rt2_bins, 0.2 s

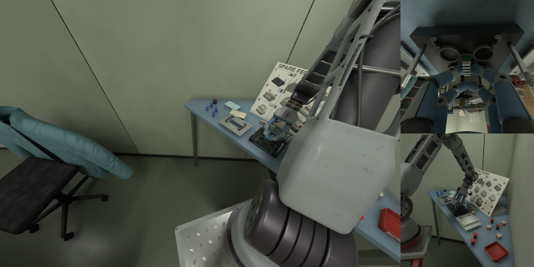R 608 -276 57, -21 52 -83, -92 -39 -2, 10, tips 19 -13 147, 18 13 146, -18 6 146, -18 -6 146. Base. Camera 307 166 527, 66 -21 -73, -30 -95 0

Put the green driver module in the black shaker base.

0 127 127 145 125 127 127 240 128 125 129 127 131 129 128 131 129 128 125 129 128 128 128
